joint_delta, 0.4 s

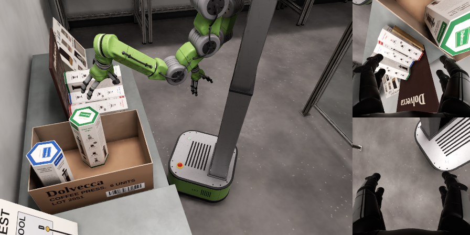R joints 26 -21 17 50 5 -77 -49, 125 -293 630, -39 -10 -92, 52 79 -31, 126, tips 18 -74 147, 18 74 147, -18 74 147, -18 -74 147. L joints 38 -1 36 94 135 155 -25, 472 397 1071, 35 -14 -93, 38 93 0, 121, tips 19 68 147, 18 -68 147, -18 -69 147, -18 69 147. Torso joints 841. Base. Camera -72 1179 1821, 17 -68 -72, -96 -29 5

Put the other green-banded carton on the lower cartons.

R505502499498498502495500i500500500m500500500r500500500 L497497503503497502501499t500501500i500500500m500500500r500499500 B504591500
